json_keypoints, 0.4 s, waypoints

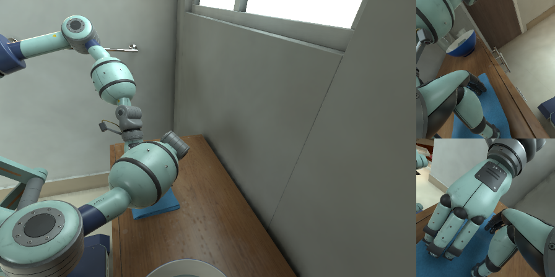R 572 -80 33, 0 0 -100, -7 100 0, 80, tips 15 0 124, 21 94 125, 4 94 125, -13 95 122. L 490 -83 31, 0 0 -100, -7 100 0, 80, tips 15 1 124, 21 -94 126, 4 -94 125, -13 -94 122. Camera 473 -627 548, 37 76 -53, 92 -37 11
{"right": {"points": [572.0, -80.8, 152.6, 575.5, -130.2, 32.4, 569.0, -30.7, 32.7], "thumb": [15.0, -0.5, 124.2], "index": [21.2, 94.3, 125.4], "middle": [4.2, 94.2, 125.2], "ring": [-12.6, 94.9, 121.5]}, "left": {"points": [490.2, -83.2, 151.4, 486.4, -32.8, 31.6, 493.4, -132.7, 31.3], "thumb": [14.9, 1.0, 124.2], "index": [20.8, -94.3, 125.6], "middle": [4.1, -94.1, 125.1], "ring": [-12.6, -94.3, 121.9]}}

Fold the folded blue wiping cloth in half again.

{"right": {"points": [571.9, -79.1, 138.9, 575.4, -128.7, 18.8, 568.9, -28.9, 19.0], "thumb": [15.1, -0.4, 123.9], "index": [21.3, 94.5, 125.1], "middle": [4.2, 93.9, 125.2], "ring": [-12.6, 94.7, 121.5]}, "left": {"points": [489.4, -82.2, 137.6, 485.7, -31.8, 17.8, 492.6, -131.7, 17.4], "thumb": [15.0, 0.9, 124.2], "index": [20.7, -94.5, 125.6], "middle": [4.1, -93.9, 125.0], "ring": [-12.6, -94.5, 121.9]}}
